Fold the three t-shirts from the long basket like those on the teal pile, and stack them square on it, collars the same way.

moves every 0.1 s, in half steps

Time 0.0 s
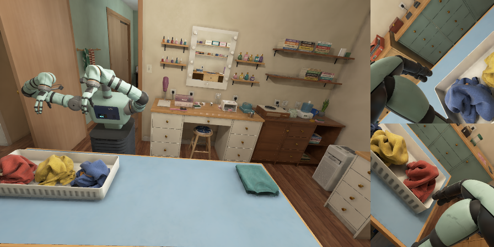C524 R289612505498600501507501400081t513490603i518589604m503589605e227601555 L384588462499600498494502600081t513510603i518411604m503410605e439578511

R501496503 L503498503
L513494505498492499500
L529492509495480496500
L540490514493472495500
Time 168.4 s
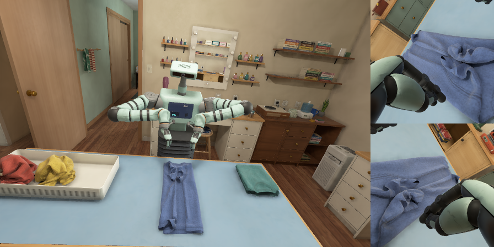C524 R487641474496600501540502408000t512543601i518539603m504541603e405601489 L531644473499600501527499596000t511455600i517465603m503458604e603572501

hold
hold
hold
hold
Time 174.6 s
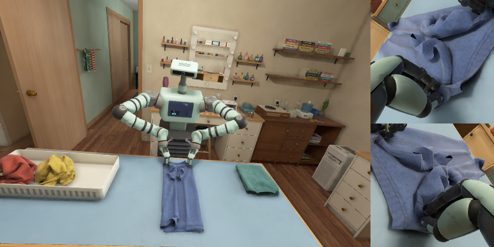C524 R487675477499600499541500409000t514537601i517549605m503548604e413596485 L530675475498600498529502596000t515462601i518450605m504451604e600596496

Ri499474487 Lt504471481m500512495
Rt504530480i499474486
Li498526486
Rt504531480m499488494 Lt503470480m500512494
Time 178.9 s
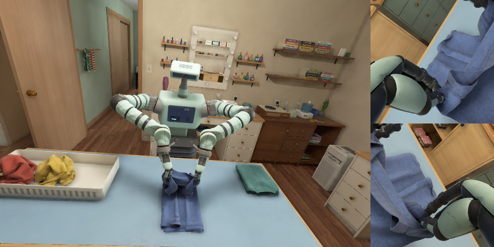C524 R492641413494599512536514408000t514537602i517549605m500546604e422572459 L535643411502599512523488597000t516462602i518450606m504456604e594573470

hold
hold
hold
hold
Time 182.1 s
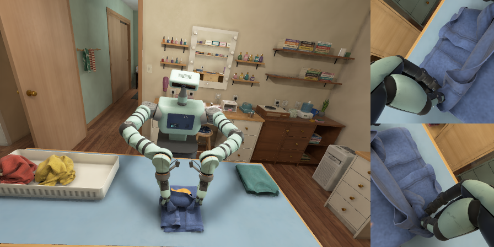C524 R493659394489595531529533410000t514537602i517549605m500546604e435604450 L537661393503595530515470594000t516462602i518450606m504456604e584604459

R500514506498500499500e487556484 L500514506e512554486
R500498504e494536489 L500500504498500499500e506536490
L499492502
R500492504
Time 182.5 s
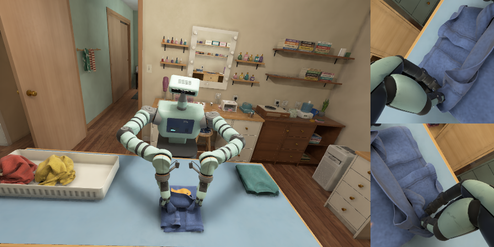C524 R493659394489595530529532410000t514537602i517549605m500546604e433611448 L537661393504596528515471595000t516462602i518450606m504456604e587611458

hold
R500500504 L500500504
hold
hold
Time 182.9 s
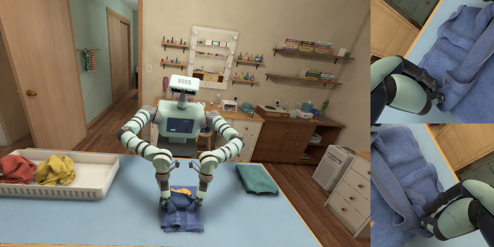C524 R493660394489595530529532410000t514537602i517549605m500546604e433611448 L537661394504596529515471594000t516462602i518450606m504456604e587611458

hold
hold
R499502491500502500500 L502502490502500501500
R501508477504502501500 L503508475504498500500
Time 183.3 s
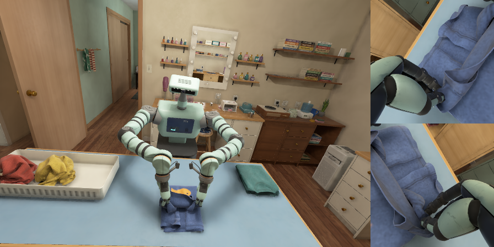C524 R493660393489595531528533410000t514537602i517549605m500546604e434612448 L538662392503595530515470594000t516462602i518450606m504456604e586611457

R501512470504502501500 L503510471504498500500
R502510468504502501500 L501508470504500500500
R501508470504502501500 L501508470503500499500
R500508472502502501500 L502508473503498499500
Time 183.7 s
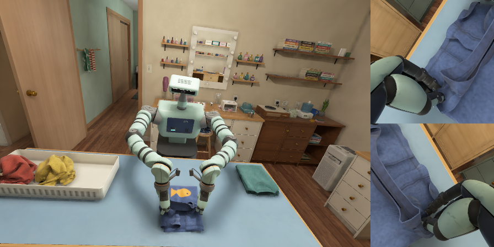C524 R493663385489593535526537411000t514537602i517549605m500546604e444613447 L538665385503594534515466593000t516462602i518450606m504456604e576613455

R502510473501502503500 L504508474503498499500
R503510477501502503500 L503508475503500499500
R500504489502500501500 L503504488
R500498500
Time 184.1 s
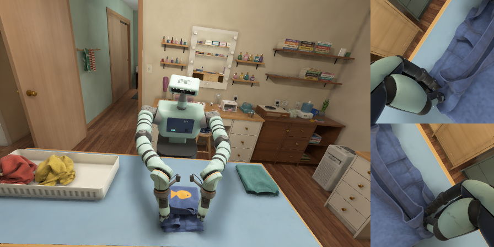C524 R494665380488592537526539412000t514537602i517549605m500546604e456614447 L539667380504593536514464592000t516462602i518450606m504456604e565613454

R500496504497500501500
L500496506
hold
hold
hold
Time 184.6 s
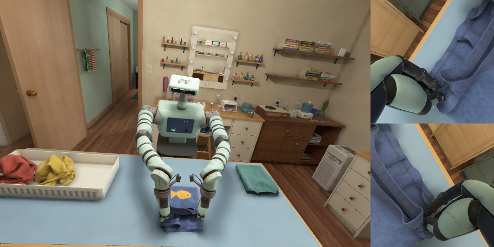C524 R494665380488592536525538411000t514537602i517549605m500546604e457613447 L539667380504593536514464592000t516462602i518450606m504456604e565613454

R497500501493500497500 L501502498494498500500
R499506493486500497500 L501506492487498501500
R500508489484500496500 L502506490484500502500
R501506492487500495500 L504506491486500503500
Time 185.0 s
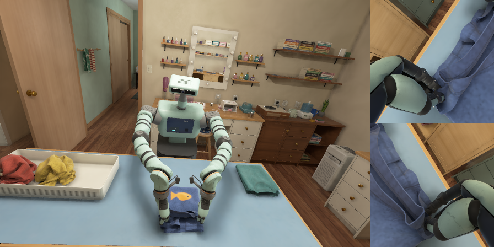C524 R494668377490596527526529408000t514537602i517549605m500546604e453615447 L539668377503596527514473595000t516462602i518450606m504456604e568615454

R501502498493500497500t503524487i499479490m503492496 L501502496491500501500t501476486i498523489m500506496
Rt500507498i500491497m503498499 Lt498494497i499510496m499499500
Rt499493502i500501500m502503501 Lt497508502i499501500m499494502
Rt499491502m502504500 Lt497511502i500500499m499493502
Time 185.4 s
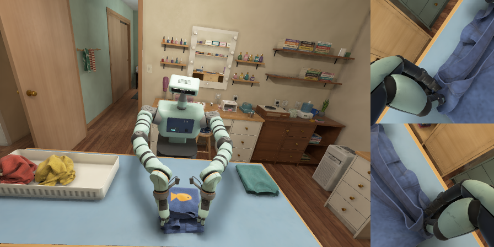C524 R494668376491596526526527407002t514534603i518549605m503548605e452616447 L539669376503597524514475596002t515466603i518450606m503453605e569615454

Rt498490502i500502500 Lt497511502m500494501
Rt499494501 Li500499500
Rt500498500 Lt499502500m500499500
Rt500498500i500503500m500503500 Lt500502500i500497500m500498500
Rt500496500i500505500m500505500 Lt500503500i500495500m500496500
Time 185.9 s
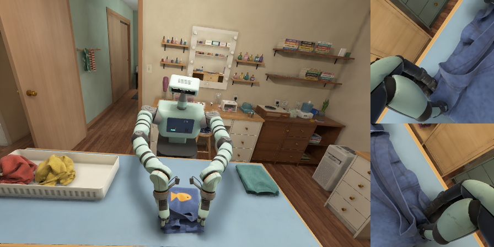C524 R494668376491596526526527407012t513527605i518551605m504552605e452616447 L539669376503597525514475596013t512474605i518449605m503448605e569615454

hold
hold
Rt500498500i500502500m500502500 Lt500502500i500498500m500498500
Rt500495500i500505500m500505500 Lt500506500i500495500m500495500
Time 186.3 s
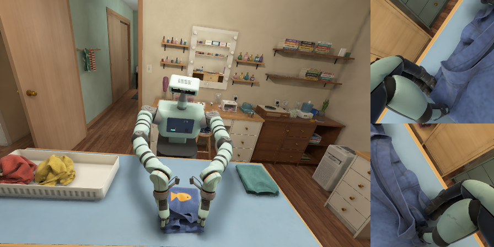C524 R494668376491596526526527407021t513523605i518556605m504556605e452616447 L539669376503597525514475596021t512477605i518444605m503444605e569615454

hold
hold
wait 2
Rt500497500i500502500m500502500 Lt500502500i500498500m500498500
Rt500494500i500505500m500505500 Lt500505500i500495500m500495500
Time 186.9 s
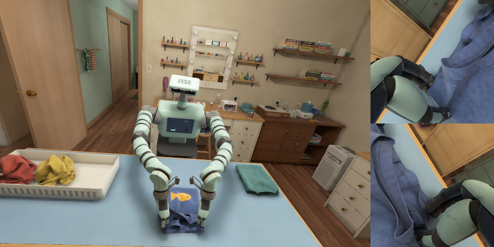C524 R494668376491596526526527407030t512518605i518561605m504561605e452616447 L539669376503597525514475596030t512482605i518439605m503439605e569615454

Rt500495500
hold
hold
hold
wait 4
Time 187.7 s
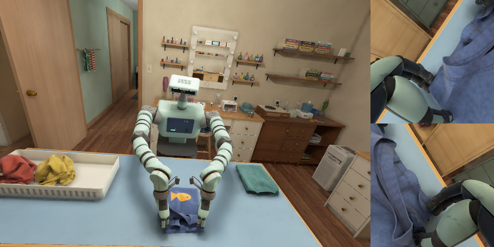C524 R494668376491596526526527407039t512514605i518565605m504565605e452616447 L539669376503597525514475596039t512487605i518435605m503435605e569615454

R497494507 L501494509
hold
hold
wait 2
R500496506
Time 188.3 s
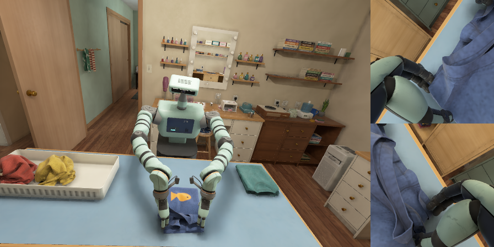C524 R494668377491596526526527407039t512514605i518565605m504565605e451616447 L539669376503597525514475596039t512487605i518435605m503435605e570615454

hold
R499496504496500499500 L500496504497500501500
R499492497486500497500 L501492496486500503500
R499486491478500495500 L502488490477500504500
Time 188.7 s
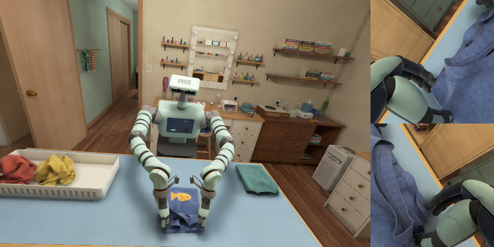C524 R494667375492598519527520406039t512514605i518565605m504565605e448616447 L539668375501598518514482597039t512487605i518435605m503435605e573615455

R500484489477500493500 L502486490475500503500
R500486489475500492500 L504484491475500503500
R498488488475500492500 L502486490474500505500
R500488489475500492500 L502488490474500505500
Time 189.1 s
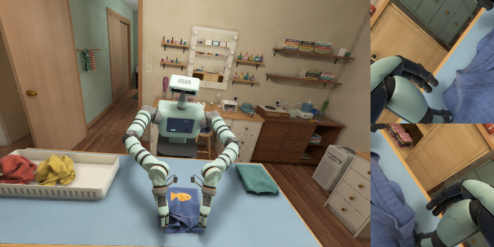C524 R494666371498600500527501404039t512513605i518565605m504565605e440616447 L539666371499600498514502599039t512487605i518435605m503435605e581616456

R500488489475500492500 L503486488475500503500
R499482493477500493500 L502480490477500504500
R496460509486500497500e476484501 L501460507486500503500e522484505
R493438527 L505438526
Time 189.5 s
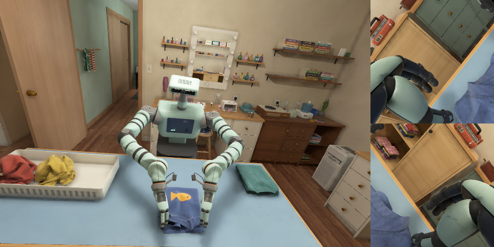C524 R494660371501599486527487405039t512513605i518565605m504565605e433615448 L540659370497599485514516598039t512487605i518435605m503435605e587615458

R491428533 L504428532
R490428535502498501500t500499500i500501500m500501500 L505428535503502499500t501501500i500499500m500499500
R487436542510494502500 L506436543510506497500
R485444552516492504500t500498500i500502500m500502500 L509444553516508498500t500502500i500498500m500498500
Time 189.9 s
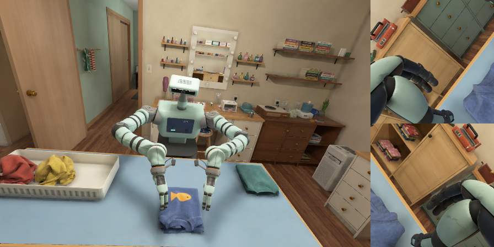C524 R491646379501600490530490405041t512513605i518566605m504566605e426607449 L541645378497599488517512598041t513487605i518434605m503434605e593606460

R485446554517490507500 L509446558519510497500
R484448556519490507500t500497500i500503500m500502500 L508446559519510495500t500502500i500498500m500497500
R484448556519490507500i500502500 L507448557519510495500i500498500m500498500
R484448556519490507500t500497500i500502500m500502500 L507448557519510495500t500502500i500498500m500498500
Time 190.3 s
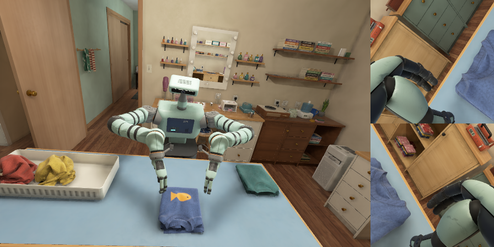C524 R487634391496600502537503407046t512510605i518569605m504568605e420599452 L543634391500600501524498597045t513489605i518432605m503431605e599598463

R484448556519490507500 L507448557519510497500t500502500i500498500
R484446556519490507500t501498500i500502500m500502500 L508446555519510497500t500503500i500498500m500498500
R485446554519490507500 L507446557519510495500
R485446554519490507500t500498500i500502500m500503500 L506448559519510495500t500502500i500498500m500497500
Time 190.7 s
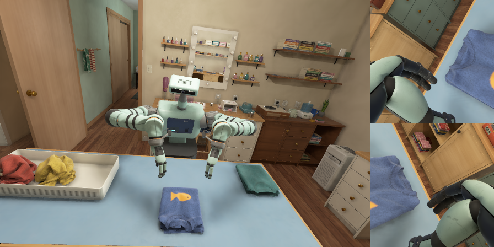C524 R484623404490599514543517411050t513508605i518570605m504570605e417591455 L545623403504599514530485594050t512492605i518430605m503430605e602591467

R484448556519490507500i500502500 L507448557519512495500m500498500
R486452550517490507500t500499500 L508452551517510496500
R492470531 L504470532510506497500
hold
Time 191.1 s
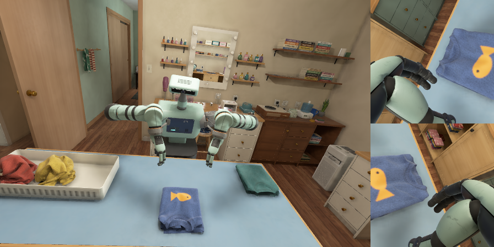C524 R481615412486597521546526415053t513507605i518572605m504572605e415585458 L546616412507597522535477591052t512493605i518429605m503428605e603584470

hold
R500496500502498501500
hold
R500496504
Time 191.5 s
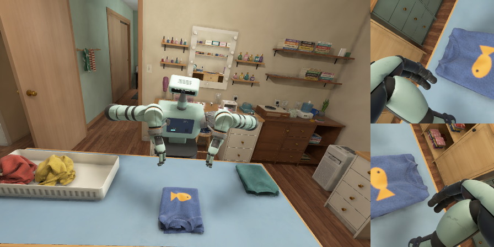C524 R481615412485596522547527416053t513507605i518572605m504572605e415585457 L546616411508597523535476590052t512493605i518429605m503428605e603584470

hold
hold
R500498500 L500498500
hold
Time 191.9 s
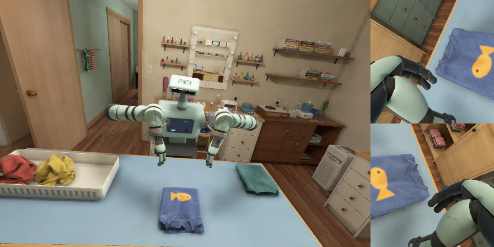C524 R481615412485596522547527416053t513507605i518572605m504572605e415585457 L546616411508597523535476590052t512493605i518429605m503428605e603584470

hold
hold
R507520481498504499500 L495522481497496501500
R514546460494508498500 L490548459495492502500
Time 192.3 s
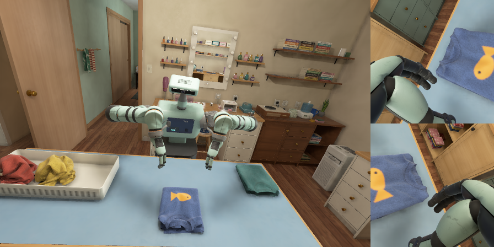C524 R482619409486597522545526415053t513507605i518572605m504572605e416586456 L546620408507597522534477591052t512493605i518429605m503428605e602586468

R516558450494508498500 L491558449495492502500
R515556452494508498500 L489556448493492501500
R514554454493508497500 L487556452491492501500
R514554456491508496500 L488554454491492501500
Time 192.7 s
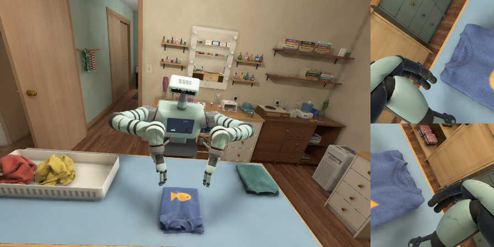C524 R486632397490598519540521411053t513507605i518572605m504572605e421594452 L543633396504598518528481594052t512493605i518428605m503428605e597594463

R515556457491510496500 L488554454493490501500
R516556455493510497500 L489554452493490501500
R515556452493508497500e540534486 L487556452491492501500
R516556450492508499500 L487556452490492503500
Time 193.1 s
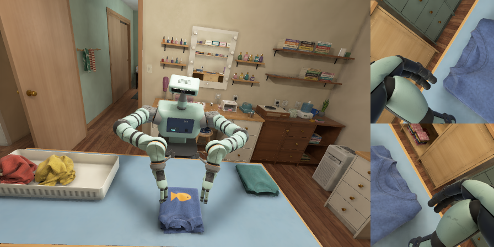C524 R490645386493599515534516408053t513507605i518572605m504572605e428602449 L540646385502599514522486597052t512493605i518428605m503428605e590601459

R515554452492508499500 L489554452490492503500
R517556453491508496500 L492556451491492501500
R515556452491508496500 L490556451493492501500
R513554458492508499500 L490554455493492501500
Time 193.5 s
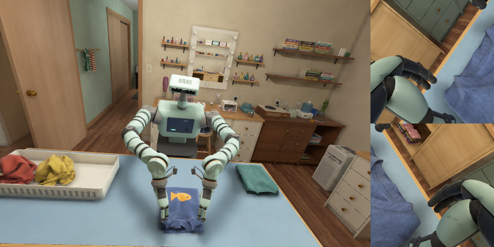C524 R493658374495599511529512405053t513507605i518572605m504572605e439610447 L538659374500600510516490598052t512493605i518428605m503428605e580609456

R508548475 L495548476494494500500
R502544494 L498542495
R500540504 L499538504
R500540506 L500540504
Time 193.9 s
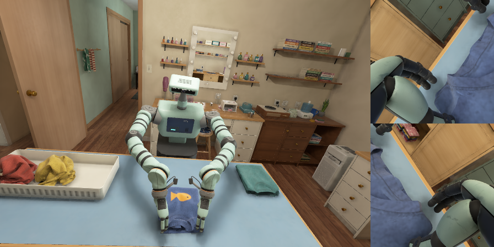C524 R494669372495599509528510404053t513507605i518572605m504572605e444616447 L537669371500600508514492599052t512493605i518428605m503428605e575615455

R499538504498500499500 L501540503
R499538504 L500538504
R500522504 L500520504
L500504504
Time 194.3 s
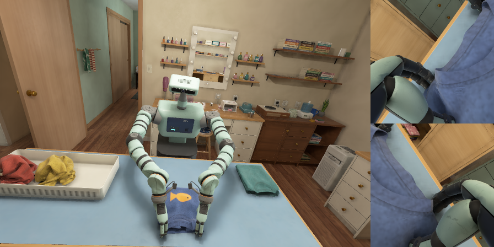C524 R494675372496600508528509404053t513507605i518572605m504572605e444620448 L537675371500600508514492599052t512493605i518428605m503428605e574619456

R500502504
Rm500499501 Lt501501500
hold
Rt500502500i500497501m500497501 Lt501497500i500503500m500503500
Rt500508500i500495500m500498500 Lt501492500i500505500
Rt501524496i500484498m500492499 Lt502476497i499515499m500508499
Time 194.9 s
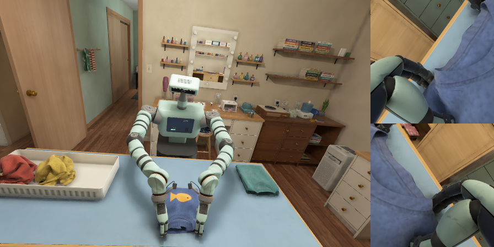C524 R494675372496600508528509404047t513511605i518570605m504571605e445620448 L537675372500600508514492599047t512491604i518432605m503430605e573620455

Rt503538489i499474494m500486497 Lt504462489i499524495m501513497
Rt503535487i499474493m500484496 Lt503467490m501512497
Rt502518493i500486496m500488498 Lt502482495i500511497m500510499
Rt500504500i500493499m500494500 Lt500498501i500505500m500505501
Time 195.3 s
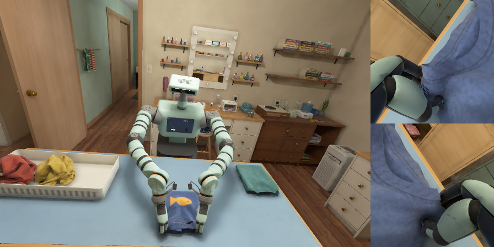C524 R494675372496600509528510404005t514536599i517553603m504554602e445620448 L537676371500600508514492599009t514466600i517446604m504443603e573620455

Rt500498502i501496501m500499502 Lt500502502i500503500m500502501
Rt500497502i500497501 Lt499503502m500502501
Rt500497501i500498500 Lt499503501i500503499
Rt500493502i500502500m500503501 Lt499508502i500499500m500499500
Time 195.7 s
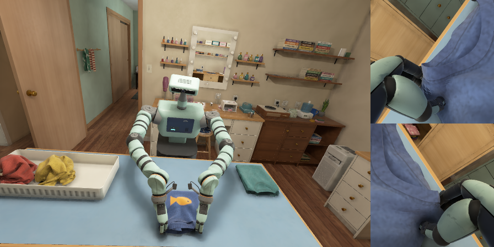C524 R494675372496600509528510404009t513531602i517552604m504554604e445620448 L537675371500600507514493599010t514468601i517446604m504444605e573620455

Rt499488503i500507501m500506502 Lt499513503i500495501m500496500
Rt499488502i500508501m500506501 Lt499514503i500494501m500495500
Rt500489502i500508501m500505501 Lt499514503i500495501
Rt500491501i500506501 Lt500512502
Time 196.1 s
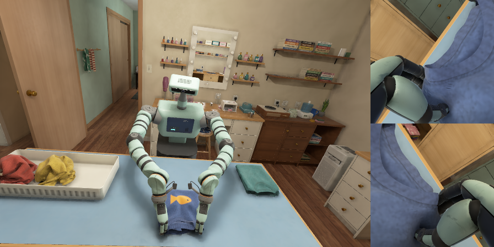C524 R494675372496600509528509404028t513519604i517559605m504560605e445620448 L537675371500600507514493599026t512478604i517440605m504439605e573620455

Rt500493501i501505501 Lt500511501
Ri501505501m500502500
Rt500503500i500500501m500498500 Lt500500501i500504500m500502501
Rt501511498i500496499 Lt501492499i500505499m500502500
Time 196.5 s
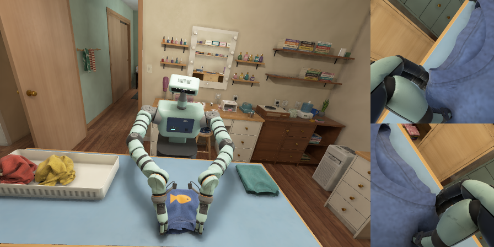C524 R494675372496600508528509404031t512516605i518559605m504560605e445620448 L537675371500600508514492599030t512483605i517441606m504440605e573620455

Rt502526493i499486496m500492498 Lt502476494i500515496m500507498
Rt504537484i499477491m500488495 Lt504463484i499523491m500512495
Rt504530486m500489496 Lt504467485m500511496
Rt504525486i500482492m500491497 Lt504472485i500518492m500510497
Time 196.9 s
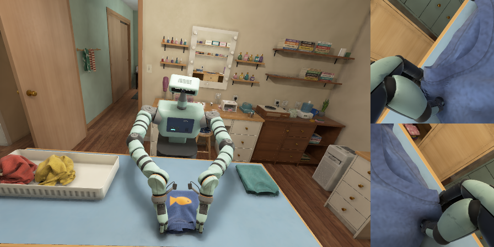C524 R494675372496600509528510404003t513535601i516550603m504549602e445620448 L537676371500600508514492599005t512467601i515450603m504448602e573620455

Rt504525486i500481492m500494498 Lt505473485i501520491
Rt504524487i501482493m500494499 Lt505474486
Rt505527484i502478491m501493498 Lt506471483i501522490m501510497
Rt504529483i500477490m501491497 Lt505470482i500523489m501511496
Rt504530481i499476488m501490496 Lt505469481i499524488
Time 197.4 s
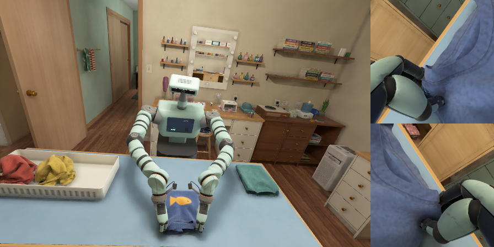C524 R494675372496600509528509404001t514535602i517550604m504547603e445620448 L537675371500600507514493599004t513466602i517451604m504450604e574620456

Ri500475488 Lm500512495
Rt505531480m500490495 Lt505468481i499525488
Li499525487
Rt504532480i499475487m500490495 Lt505468480m500512494
Lt505467479i498526486m500513494
Ri499474487
Rm500489495 Lm499513494
Rt504533479m499489494
Rm499489494
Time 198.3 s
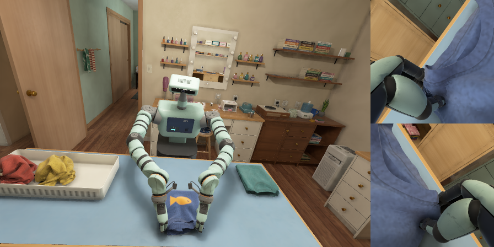C524 R494675372496600509528509404001t514534602i518549605m505547604e445620448 L537675371500600507514493599003t514467602i518451605m505450604e574620455

R500494506 L500496506
R499482513t505534478i498473486m501489494 L499484513t505466479e512488498
R500470517e484482498 L500472515m499513494
R497464518 L500464517i498526486
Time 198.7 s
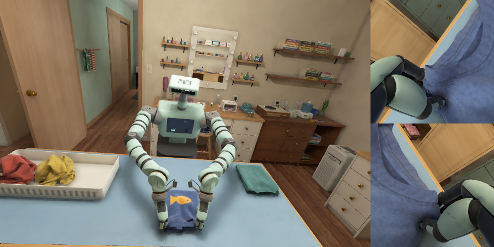C524 R494672374496600509528510404001t514534603i518549605m502545603e441618447 L537673373500600507514493599003t514467603i518451605m504451604e577617455

R499462519t505535478i498473485 L499462519
R499468519 L499466519t505465478m501513494
R498468514 L498466516i498527485
R498466514t505535477i498472485m502489495 L498466514
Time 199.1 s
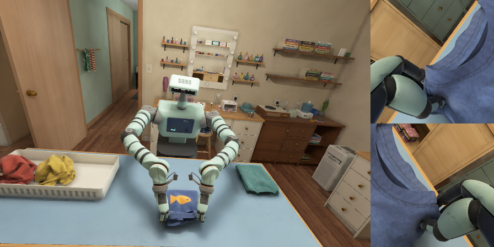C524 R494665377495600508528509404000t514534603i518549605m502545603e437613447 L537665376500600507514493599003t514467603i517451605m502452605e581613456

R498466516 L500468515t505464477i498528485
R498466516 L498466516m503513493
R499474513t505536476 L498472514
R501486509i498471484
